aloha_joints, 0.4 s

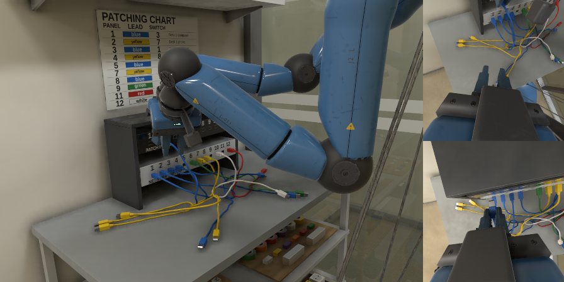R joints -41 45 57 -15 -85 40, 624 178 216, 40 0 -92, -1 -100 0, 14. L joints 31 -6 133 34 -105 -47, 435 287 243, 53 -32 -79, -52 -85 -1, 24. Torso joints 755. Base. Camera -140 761 437, 67 -70 -24, -73 -69 -4
[0.538, -0.097, 2.327, 0.593, -1.826, -0.814, 0.25, -0.714, 0.787, 1.001, -0.268, -1.476, 0.705, 0.15, 0.755, 0.000, 0.000, 0.000]

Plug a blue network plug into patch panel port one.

[0.575, -0.148, 2.396, 0.309, -1.903, -1.060, 0.25, -0.708, 0.794, 0.951, -0.265, -1.429, 0.711, 0.00, 0.755, 0.000, 0.000, 0.000]
